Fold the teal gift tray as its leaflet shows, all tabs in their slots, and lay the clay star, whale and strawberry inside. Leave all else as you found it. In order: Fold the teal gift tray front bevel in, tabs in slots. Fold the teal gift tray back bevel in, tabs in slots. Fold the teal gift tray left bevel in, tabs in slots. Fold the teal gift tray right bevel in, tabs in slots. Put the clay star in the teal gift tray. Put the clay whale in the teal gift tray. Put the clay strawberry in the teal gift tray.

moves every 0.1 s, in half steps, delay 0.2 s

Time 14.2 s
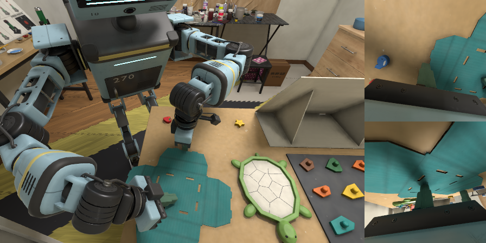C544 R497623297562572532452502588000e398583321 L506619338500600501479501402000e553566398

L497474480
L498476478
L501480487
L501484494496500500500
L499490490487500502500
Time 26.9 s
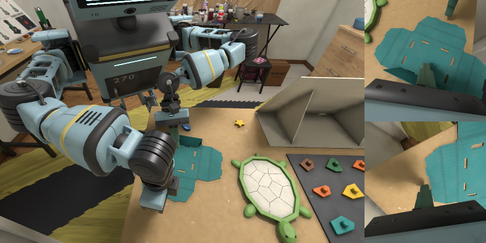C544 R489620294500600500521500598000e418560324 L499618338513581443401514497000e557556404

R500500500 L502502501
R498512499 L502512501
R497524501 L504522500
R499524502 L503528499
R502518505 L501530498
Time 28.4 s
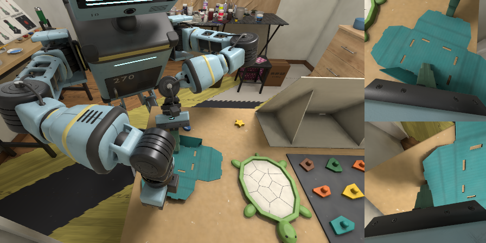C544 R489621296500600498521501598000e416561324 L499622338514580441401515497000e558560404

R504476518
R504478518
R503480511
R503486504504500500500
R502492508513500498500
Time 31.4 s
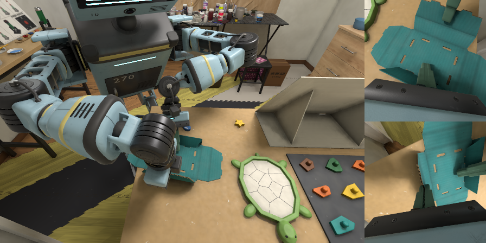C544 R491614309504599517521483596002e416560324 L499622338514580441401515497000e558560404

R499526490473500508500
R499528493474500506500e505486503
R500528496478500506540
R500522496486500504540
R501514498495500502540
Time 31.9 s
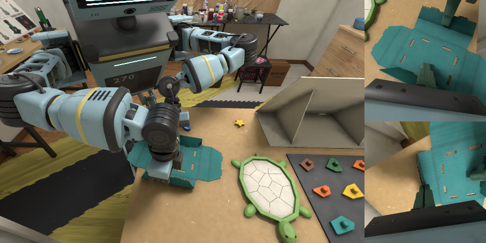C544 R491618308499600492521508597002e416557324 L499622338514580441401515497000e558560404

R501506498499500502530
hold
hold
R501498498503500499500
R499474493511500497500
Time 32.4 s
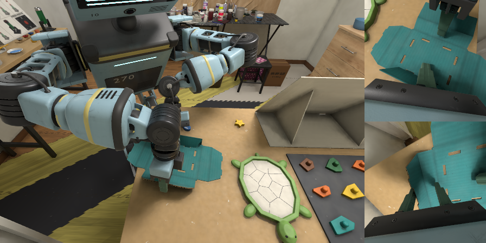C544 R491620308497599488521512597046e417556325 L499622338514580441401515497000e558560404

R497452485518500496491
R494454465515500497500
R490474449511500497500
R489498441
R489516446
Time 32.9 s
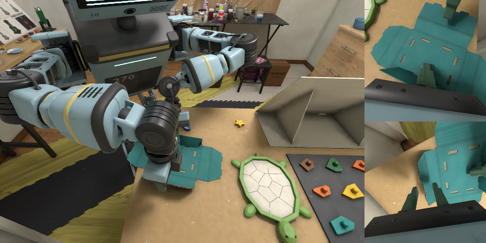C544 R490611303500600498521502598037e416555325 L499622338514580441401515497000e558560404

R495526468
R499526493
R506510515
R507492524
R508482532
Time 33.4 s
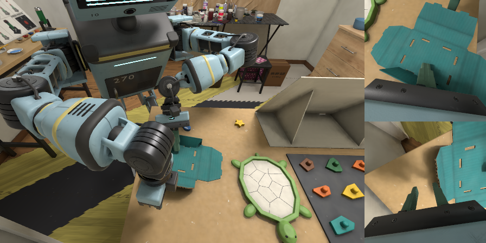C544 R488615295500600500521500598037e417558324 L499622338514580441401515497000e558560404

R508482539502500501500
R509486542
R511492543
R511500543
R509508542
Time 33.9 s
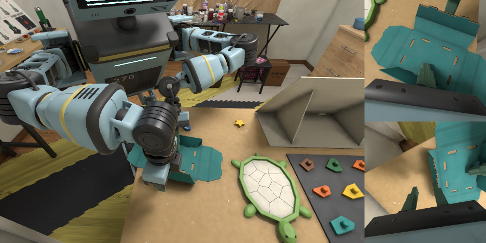C544 R490611305500600499521501598037e416555325 L499622338514580441401515497000e558560404

R509516537
R506524531
R505528521
R502530513
R503528504
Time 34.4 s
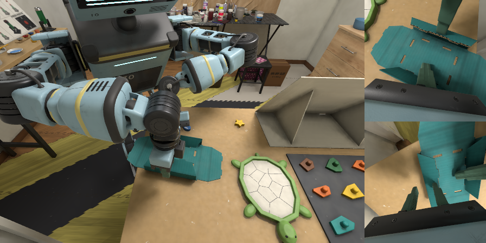C544 R493613315500600500521500598037e416555325 L499622338514580441401515497000e558560404

R499528497499500502493
R498526495e500502500
R498526495499500502488
R499524497
R500524500
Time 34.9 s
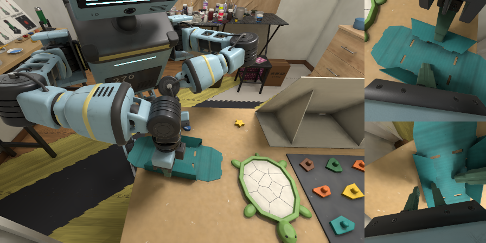C544 R493618316500600500521500598022e416556324 L499622338514580441401515497000e558560404

R500520500502500501487
hold
R499514497500500500497
hold
R500514500
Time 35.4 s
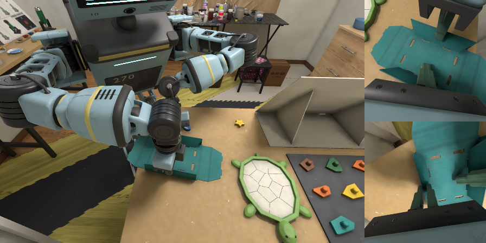C544 R493619317500600500521500598009e416557324 L499622338514580441401515497000e558560404

R502514505
R503516506
R502516508
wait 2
R502518505502500501521 L500516500
R502514505 L500508500
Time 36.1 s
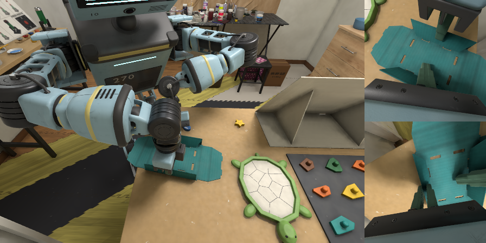C544 R493619317500600499521501598009e416557324 L499622338514580441401515497000e558560404

R503490504 L500500500
R499454497498498499500 L502490501
R488462500491488495500 L509470505508502502500e506472510
R476486503485480490490 L520456509515504502500
R467500509480476487500 L546456512521506503500
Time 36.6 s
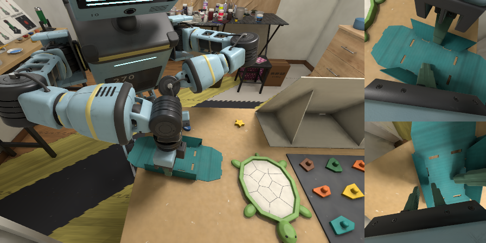C544 R493616317500600499520501598030e416555325 L500621338514581443401515497000e558559404

R464502516480474487483 L570466509526508503500
R469504527479474488500 L583478502526508503500
R475504532479474488495 L587488491528508504500
R487504536480474487500 L585496478528508504500
R498506538480474487493e479490500 L584502468528508504500e499504497
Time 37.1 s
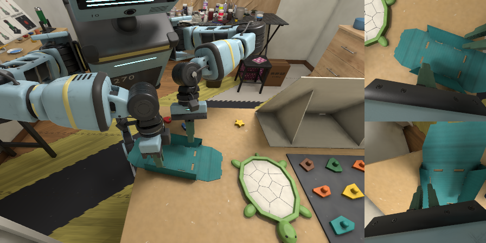C544 R485615321513598483499517599013e402552322 L513611340508591458401512506000e565553414

R509508537479474488500 L577510460526508503500e487508479
R517510535479474488500 L570514452526508503500e474516460
R521516528482474488500 L555524450527508501500e457522445
R519518520482474488500 L539532453527506501500e447524439
R512518511480474487500 L520534468522506501500
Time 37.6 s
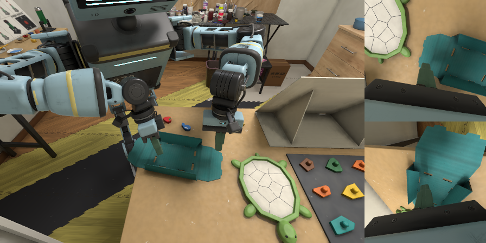C544 R486616331530590470479537590000e398551322 L535612331502598482401505515000e564555411

R506514506480476487500 L507528483515506502500
R503510504489484491500 L502518496509502500500
L500506500503500499500
hold
hold
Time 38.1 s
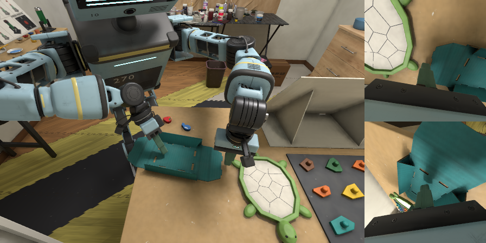C544 R489620334547581464466554577000e396555321 L541619324499600500402499521000e554561400

R502506501 L499510497
R504514502 L497520496
R504524502 L495524497
R502530501 L493518501
R500524500 L491510504
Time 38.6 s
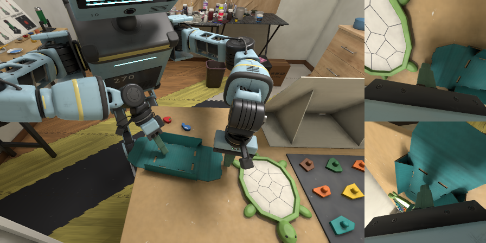C544 R489621335547581465465554577000e397556321 L540621324500600500402500521000e553562399

L492504502
L493498501
L493494501
L493488501
L493484501502502501500
